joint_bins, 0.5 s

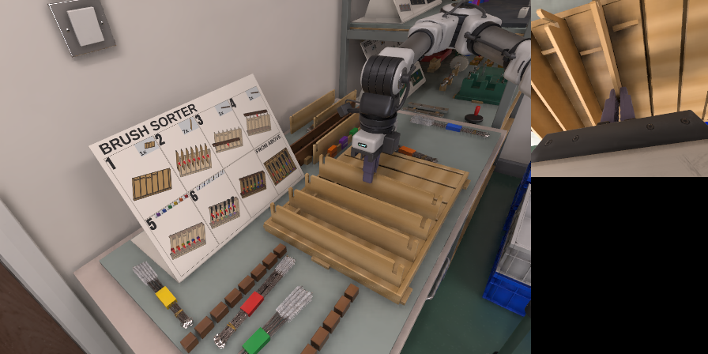R joints 47 97 -86 139 -84 87 -88, 535 126 892, 2 0 -100, 0 -100 0, 5. Torso joints 602. Base. Camera 312 673 1308, 58 -57 -58, -75 -65 -10

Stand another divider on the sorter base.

128 127 127 129 128 128 129 0 128 128 128 128
